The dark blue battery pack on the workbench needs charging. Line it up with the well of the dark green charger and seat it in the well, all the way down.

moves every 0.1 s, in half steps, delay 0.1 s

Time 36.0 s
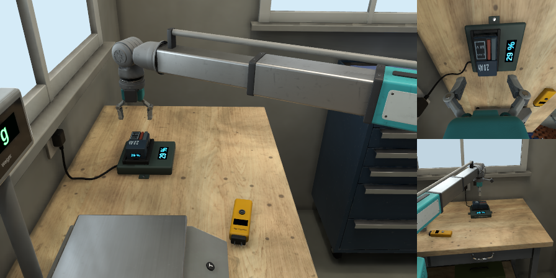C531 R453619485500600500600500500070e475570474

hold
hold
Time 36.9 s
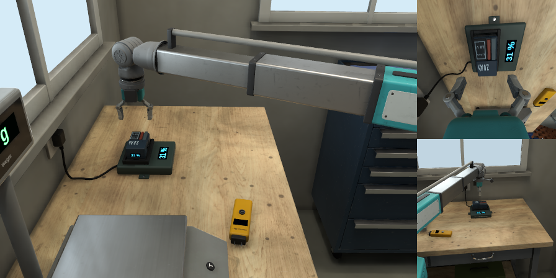C531 R453619485500600500600500500070e475570474

done
